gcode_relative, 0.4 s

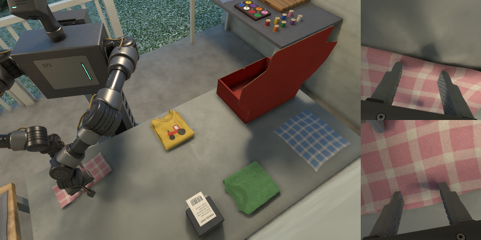R 431 -78 808, 20 14 -97, 57 -82 0, 50. L 515 -19 806, -21 -14 -97, 58 -82 0, 50. Base. Camera 891 436 1777, -58 3 -82, 12 99 -5

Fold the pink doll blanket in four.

T1 G91 G1 X0.0 Y0.2 Z-4.1
T2 G91 G1 X-0.3 Y-0.1 Z-4.1
